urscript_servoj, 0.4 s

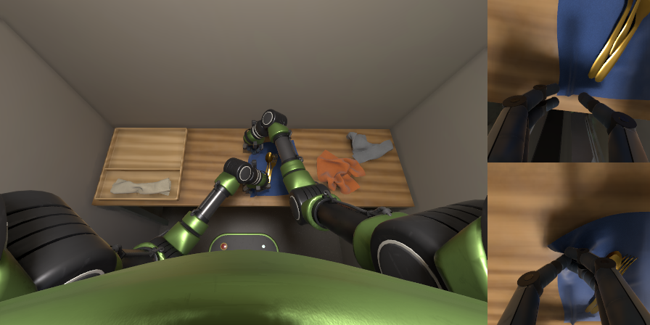R joints -13 17 68 40 -81 92, 549 -43 39, 0 0 -100, 9 -100 0, 0, tips 0 -5 145, 12 3 147, -12 3 147. L joints -37 -7 98 33 -68 123, 355 -50 48, 0 0 -100, 4 -100 0, 28, tips 0 23 146, 12 -22 147, -12 -22 146. Torso joints 795. Base. Head 0 66. Camera 93 0 918, 41 0 -91, 0 -100 0
servoj([-0.2220, 0.3029, 1.1790, 0.7049, -1.4161, 1.6138]) # right
rq_move(255) # right
set_thumb([0.000, -0.005, 0.145]) # right
set_index([0.012, 0.003, 0.147]) # right
set_middle([-0.012, 0.003, 0.147]) # right
servoj([-0.6403, -0.1163, 1.7159, 0.5679, -1.1803, 2.1451]) # left
rq_move(199) # left
set_thumb([0.000, 0.023, 0.146]) # left
set_index([0.012, -0.022, 0.147]) # left
set_middle([-0.012, -0.022, 0.146]) # left
set_torso([0.795])
set_base([0.000, 0.000, 0.0000])
set_head([0.0009, 1.1495])

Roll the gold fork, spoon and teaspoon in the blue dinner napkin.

servoj([-0.2218, 0.3028, 1.1776, 0.7059, -1.4143, 1.6121]) # right
set_thumb([0.000, 0.012, 0.137]) # right
set_index([0.012, -0.010, 0.140]) # right
set_middle([-0.012, -0.010, 0.140]) # right
servoj([-0.6463, -0.1075, 1.6845, 0.5711, -1.1591, 2.1363]) # left
rq_move(198) # left
set_base([0.000, 0.000, -0.0002])
set_head([0.0020, 1.1493])
